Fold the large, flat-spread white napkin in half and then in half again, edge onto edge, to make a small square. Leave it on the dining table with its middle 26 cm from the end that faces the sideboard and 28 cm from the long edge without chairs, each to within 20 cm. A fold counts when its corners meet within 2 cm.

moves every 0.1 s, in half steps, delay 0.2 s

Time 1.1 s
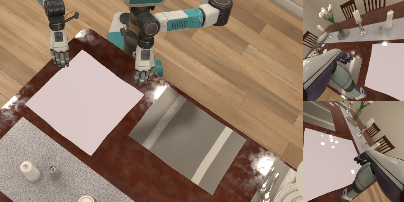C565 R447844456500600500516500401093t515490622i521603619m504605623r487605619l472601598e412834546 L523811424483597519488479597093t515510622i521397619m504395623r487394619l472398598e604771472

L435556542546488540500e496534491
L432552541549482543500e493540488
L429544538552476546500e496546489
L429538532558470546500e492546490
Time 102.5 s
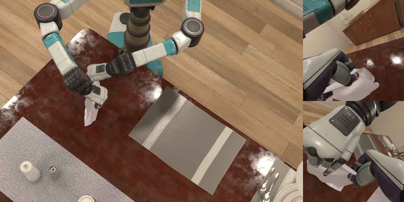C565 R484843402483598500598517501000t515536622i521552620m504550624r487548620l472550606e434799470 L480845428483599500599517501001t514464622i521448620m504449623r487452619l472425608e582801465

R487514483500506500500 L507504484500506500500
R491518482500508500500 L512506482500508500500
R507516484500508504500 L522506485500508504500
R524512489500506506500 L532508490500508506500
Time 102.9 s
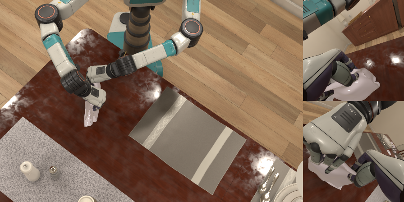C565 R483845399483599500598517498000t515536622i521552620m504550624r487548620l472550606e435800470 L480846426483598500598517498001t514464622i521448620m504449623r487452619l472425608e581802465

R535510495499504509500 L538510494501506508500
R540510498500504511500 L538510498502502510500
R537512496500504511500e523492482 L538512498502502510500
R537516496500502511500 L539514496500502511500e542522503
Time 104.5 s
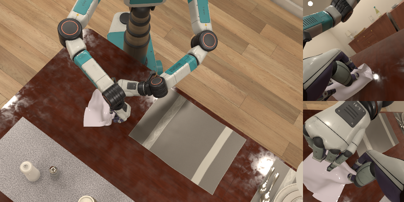C565 R505864395454589505588546491000t515535622i521552620m504549624r487548620l472550606e457803456 L506863422454589504589546491001t514464622i521448620m504449623r487452619l472425608e605829472

R501498502500500500500
R501498502
hold
hold
R494492500499500498500 L494492502499500498500
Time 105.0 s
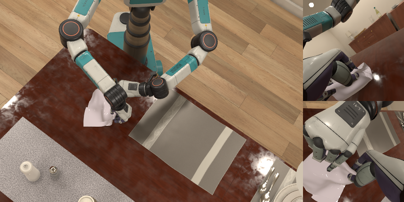C565 R506865395453588504588547491000t515535622i521552620m504549624r487548620l472550606e458804456 L507864422454588504588547491001t514464622i521448620m504449623r487452619l472425608e605830473

R485484501500500496500 L488486502500500496500e492478490
R475474503500500494500 L479478502500502494500
R471470503498500490500 L473474502498500490500
R467468502499502487500 L469472503498500488500
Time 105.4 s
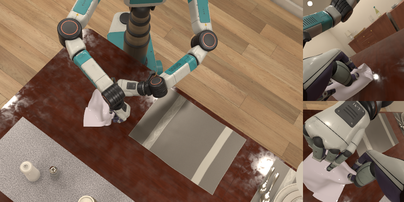C565 R504862395455589505589545491000t515535622i521552620m504549624r487548620l472550606e456803456 L505862422456589505589545491001t514464622i521448620m504449623r487452619l472425608e604828472

R463464504500502489500e464484518 L467468502498502488500
R463464504498500490500 L465468503500502489500
R462464502498502488500 L465472503499500487500
R460466502499502487500 L463474504498500488500
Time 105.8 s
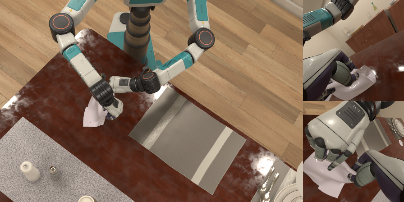C565 R498856396462592504592538490000t515535622i521552620m504549624r487548620l472550606e449801460 L499856422462593504592538490001t514464622i521448620m504449623r487452619l472425608e599821469

R459468505499502487500 L459476505498502488500
R457472506499502487500 L461480504498502488500
R455474505499504487500 L461482504498502488500e451464495
R458480503498504490500 L465488505498504490500e454468498
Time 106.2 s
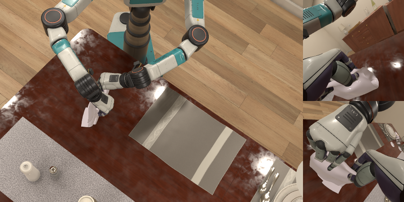C565 R488848396472596503595528488000t515535622i521552620m504549624r487548620l472550606e441799465 L490850423472596503595528488001t514464622i521448620m504449623r487452619l472425608e590813466

R463486504499502492500 L472490504499504492500
R469492503500502496500 L479496502
R477494502500502500500 L487496501
L494498502
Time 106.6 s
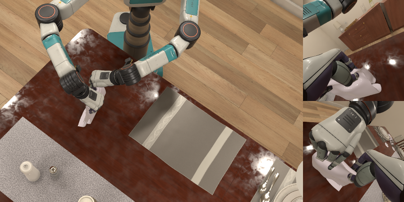C565 R479845397480598503597520486000t515536622i521552620m504549624r487548620l472550606e435799469 L483848423480598503597521486001t514464622i521448620m504449623r487451620l472425608e579807466

R498498501
hold
hold
hold
hold
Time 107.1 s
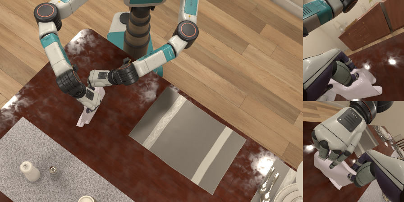C565 R477844397479598503597521485000t515536622i521552620m504549624r487548620l472550606e433799470 L482848423479598503597521486001t514464622i521448620m504449623r487451620l472425608e577807466

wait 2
R509498501500498500500 L503498503
R515496501500496500500 L508498503500496500500
R524496501499494498500 L512498504499492498500
R531494503499492498500 L513498506499492498500
R536496503501490497500 L513498506501490497500
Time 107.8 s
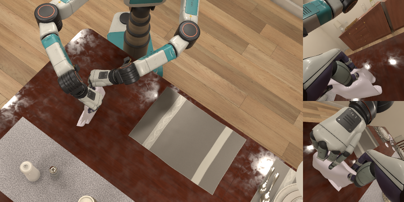C565 R479844397479598503597521487000t515536622i521552620m504549624r487548620l472550606e434799470 L483848423479598503597521487001t514464622i521448620m504449623r487451620l472425608e579806466

R537496503501488497500 L517498504501488497500
R536498503499488498500e513494491 L515496505499490498500
R532498505499490498500 L513498506499492498500
R524496506499492498500 L510498505501492497500
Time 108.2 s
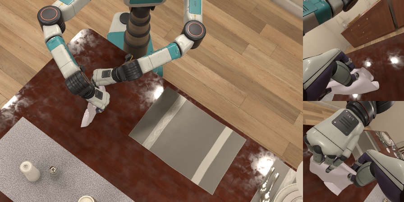C565 R488844398481598501598519495000t515536622i521552620m504549624r487548620l472550606e437800467 L486847424481598501598519495001t514464622i521448620m504449623r487452619l472425608e585805465

R517500504499494498500 L507498502502494499500
hold
R503498501
hold
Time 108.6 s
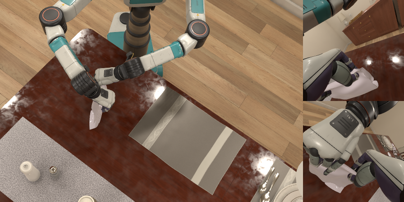C565 R492844399482598500598518501000t515536622i521552620m504549624r487548620l472550606e439799466 L488847425482598500598518500001t514464622i521448620m504449623r487452619l472425608e589803465

L501498502
hold
hold
hold
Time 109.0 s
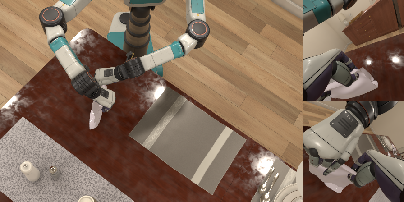C565 R492843399482598500598518501000t515536622i521552620m504549624r487548620l472550606e439799466 L488847425482598501598518500001t514464622i521448620m504449623r487452619l472425608e589803465

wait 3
R497502499 L499500498
R494504496500502500500 L499500496
R491506493 L498500494500502500500
R490506491500504500500 L497500493500504500500
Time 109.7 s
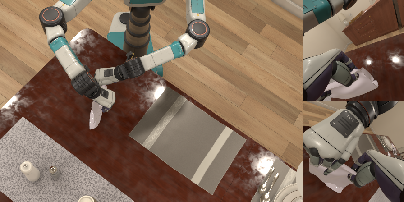C565 R492844398482598500598518500000t515536622i521552620m504549624r487548620l472550606e439799466 L488847425482598500598518500001t514464622i521448620m504449623r487452619l472425608e589803465

R488506490 L495502491500504500500
R485506489500504500500 L494502490498504501500
R485506489500504500500 L496502489498504501500
R488506490500504500500 L496500491500504500500
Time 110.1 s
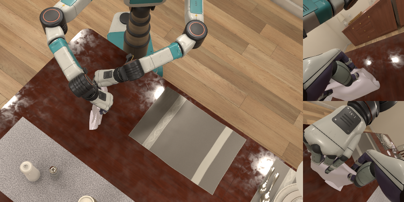C565 R490845396482598500598518498000t515536622i521552620m504549624r487548620l472550606e440800466 L487848423482598501598518498001t514464622i521448620m504449623r487452619l472425608e586804465

R492510490500504500500 L496500491
R495512491500504500500 L498502490499502498500
R498510494 L500502494
R500506496 L501500497500502500500
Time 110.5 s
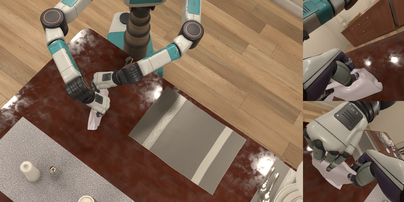C565 R487847394483598501598517495000t515536622i521552620m504549624r487548620l472550606e440801465 L487848420482598501598518495001t514464622i521448620m504449623r487452619l472425608e582805465

L501498497
hold
hold
hold
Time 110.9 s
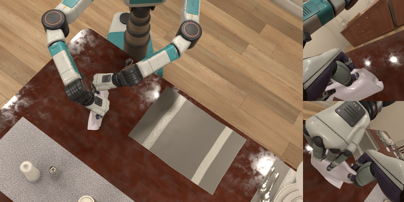C565 R487849392483598501598517494000t515536622i521552620m504549624r487548620l472550606e441801464 L487849419483598501598517494001t514464622i521448620m504449623r487452619l472425608e580806466

hold
R509500501499500503500 L509500501499500503500
R522502500500500504500 L522502500500500504500
R535504497500500506500 L533506498500500506500
R542508497501500508500 L540508498501500508500
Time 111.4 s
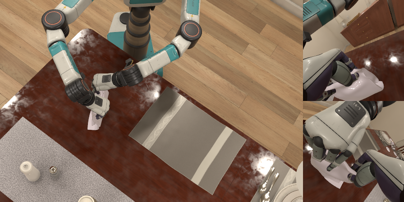C565 R487849393482598501598518494000t515536622i521552620m504549624r487548620l472550606e442801464 L487849419482598501598518494001t514464622i521448620m504449623r487452619l472425608e582806466

R546512497502502510500 L544512498502500510500e551520504
R548516497501502513500 L549516498501502513500e552524506
R548520497499502513500 L550520496501502515500
R546524497499502515500e540494480 L548522497502502516500
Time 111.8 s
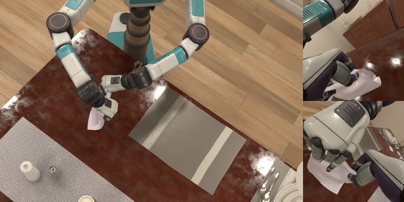C565 R496851392476597502597524494000t515536622i521552620m504549624r487548620l472550606e447801461 L495850418476597501597524494001t514464622i521448620m504449623r487452619l472425608e591810466

R542528497502502516500 L546528497502504516500
R541528495502502516500 L545530495502504516500
R536534495500504517500 L541534495502504516500
R535536495499504515500 L538536494501504515500
